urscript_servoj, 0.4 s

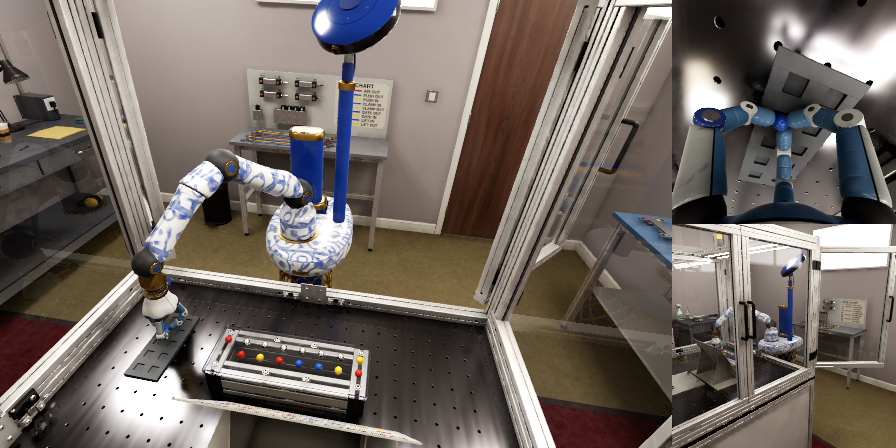R joints 39 51 9 80 -9 49 -104, 520 -306 862, 0 0 -100, 24 97 0, 14, tips 0 -20 132, 11 6 133, -12 7 133. Torso joints 553. Base. Camera 1169 209 1682, -85 -5 -52, -9 100 5
servoj([0.6835, 0.8909, 0.1552, 1.4016, -0.1636, 0.8587, -1.8082])
rq_move(229)
set_thumb([0.000, -0.020, 0.132])
set_index([0.011, 0.006, 0.133])
set_middle([-0.012, 0.007, 0.133])
set_torso([0.553])
set_base([0.000, 0.000, 0.0000])

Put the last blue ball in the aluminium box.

servoj([0.6848, 0.8794, 0.1570, 1.4012, -0.1624, 0.8706, -1.8091])
rq_move(255)
set_thumb([0.000, -0.014, 0.129])
set_index([0.005, 0.003, 0.127])
set_middle([-0.006, 0.003, 0.127])
set_base([0.000, 0.000, 0.0002])
